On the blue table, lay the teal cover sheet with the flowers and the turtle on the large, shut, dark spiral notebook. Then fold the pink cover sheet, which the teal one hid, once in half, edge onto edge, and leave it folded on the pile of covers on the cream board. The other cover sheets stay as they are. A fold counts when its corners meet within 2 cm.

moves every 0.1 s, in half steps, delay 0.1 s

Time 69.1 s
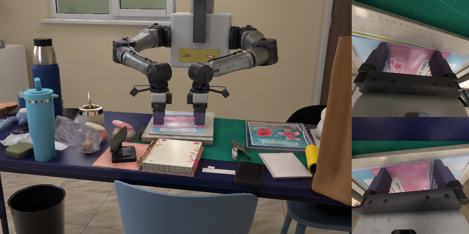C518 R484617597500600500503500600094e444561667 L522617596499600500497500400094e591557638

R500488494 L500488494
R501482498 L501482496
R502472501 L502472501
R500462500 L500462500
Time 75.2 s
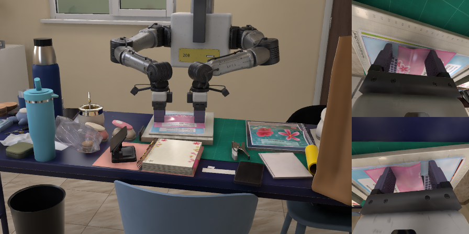C518 R485617600500600501503499600077e441560668 L523617599500600500496500400077e593556638

R499482489 L499482489
R501478488 L501478488
R501474488 L501474488
R501474490 L499474489
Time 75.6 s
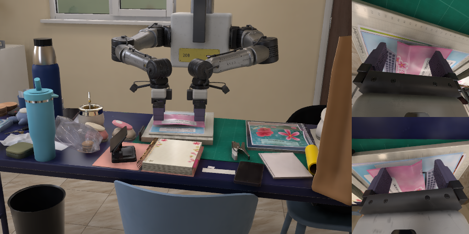C518 R484613598500600501503499600094e443559667 L522613597500600501496501400094e592555638

R497482495 L498482493
hold
R500500500 L499500502
hold
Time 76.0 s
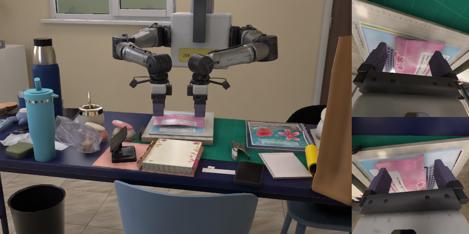C518 R484609597500600501503499600094e444557667 L522609595500600500496500400094e591553638

hold
hold
R503498511500500500466
R508496523500500500460
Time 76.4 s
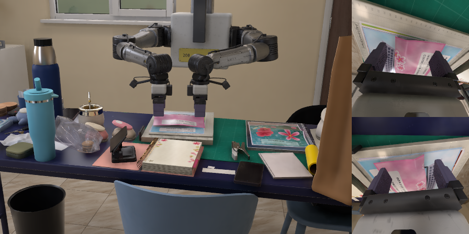C518 R485609596500600501503499600094e444557667 L522609595500600500496500400094e591553638

R513496527500500500460
R520498525500500500460
R523502519500500500460e495494503
R524504517500500500460
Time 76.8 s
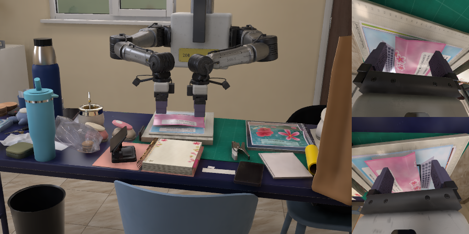C518 R487608602500600501503499600078e441557668 L522609595500600501496501400094e591553638

R523508513500500500460
R520512510500500500460
R515516506500500500460
R510518503500500500460
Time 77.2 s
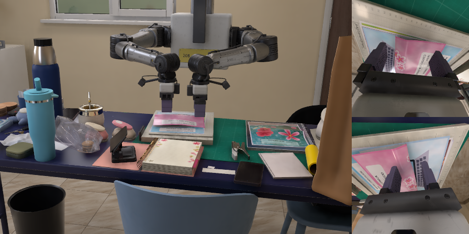C518 R492610605500600500503500600042e441557668 L522609595500600500496500400094e591553638

R504520501500500500467
R501522502
R499524502
R500526500
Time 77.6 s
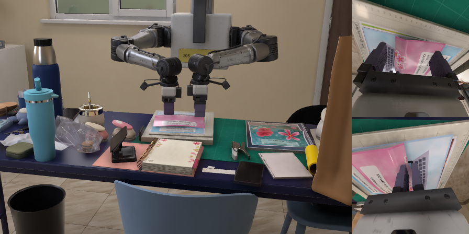C518 R494614605500600500503500600006e442559668 L522609595500600500496500400094e591553638

R500526500
R500524500
R499522502
R499518502502500501500
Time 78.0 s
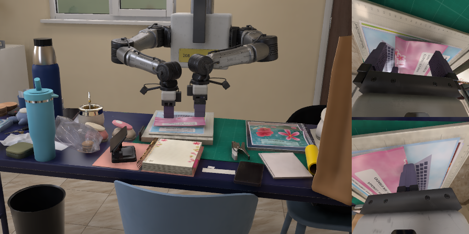C518 R493617605500600500503500600000e442561668 L522609595500600500496500400094e591553638

R499504502
R498486501
R489472501
R477468500
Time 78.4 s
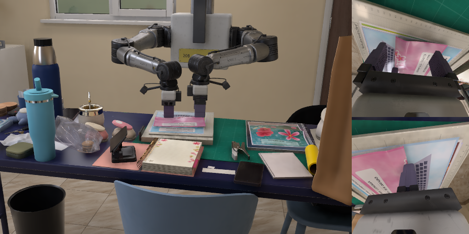C518 R493616605500600501503499600000e442561668 L523609595500600501496501400094e591553638

R465480498e476482510
R459494498
R466510501
R479520500
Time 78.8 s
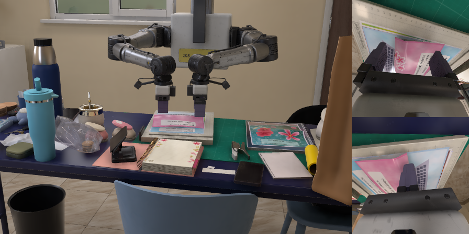C518 R487612605500600501503499600000e438558669 L522609595500600500496500400094e591553638

R492526500
R498526499
R500524500
R499522502
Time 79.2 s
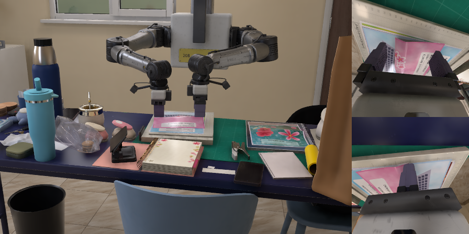C518 R484617605500600501503499600000e436560670 L522609595500600500496500400094e591553638

R501520504
R501518504
R499502502
R499484502502500501530
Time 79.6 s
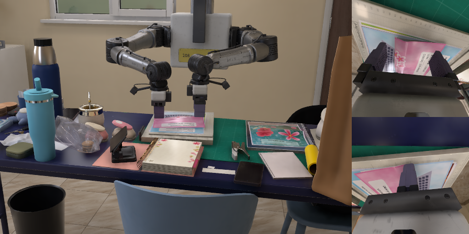C518 R484617605500600500503500600000e436561670 L522609595500600500496500400094e591553638

R502468499
R502460492500500500540
R501466482500500500540
R502478473500500500540e521484492
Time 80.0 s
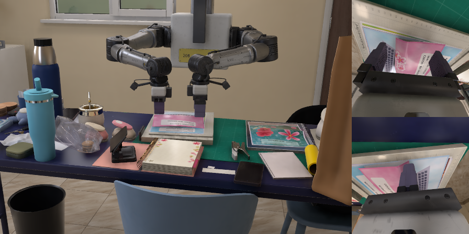C518 R484612604500600501503499600000e437558670 L522609595500600501496501400094e591553638

R503490470500500500540e532488484
R501496467500500500540
R500500477500500500540
R499498489499500502540
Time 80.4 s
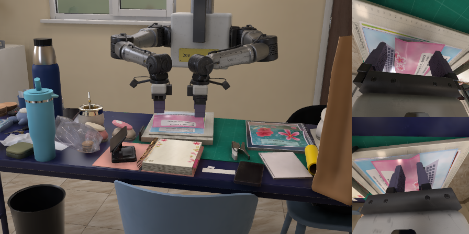C518 R484609597500600501503499600037e444556667 L522609595500600500496501400094e591553638

R499502498499500502540
R500502500498500499540
R500500500500500500534
R500500500500500500500
